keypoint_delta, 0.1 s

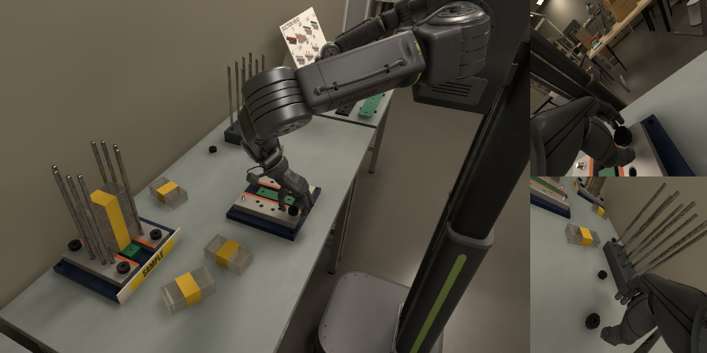R 144 603 1247, 0 100 0, -97 0 -25, 45, tips 13 11 105, 17 69 105, 3 69 105, -11 69 102, -23 71 91. L 78 635 685, 0 100 0, -96 0 28, 38, tips 13 -14 104, 20 -65 106, 5 -65 105, -9 -34 56, -18 -33 50. Base. Camera 691, 0 61 79, 100 -1 0

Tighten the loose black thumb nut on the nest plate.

R500500500505500501496500499t500500500i500500500m500500500r500501500l500500500 L500499498495501469504501534t500500500i500500499m500500500l500500500 B500500500
